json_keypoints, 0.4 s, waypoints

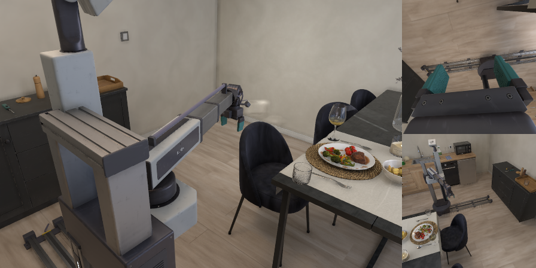R 733 227 132, 0 0 -100, 0 -100 0, 94. Base. Camera -403 -638 786, 65 62 -44, 69 -72 0
{"arm": {"points": [732.7, 226.8, 252.1, 732.6, 284.3, 132.3, 732.7, 170.3, 131.9]}, "base": [0.0, 0.0, 0.000]}

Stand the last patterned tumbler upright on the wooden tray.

{"arm": {"points": [750.8, 64.2, 252.1, 750.8, 121.1, 132.1, 750.8, 7.1, 132.1]}}
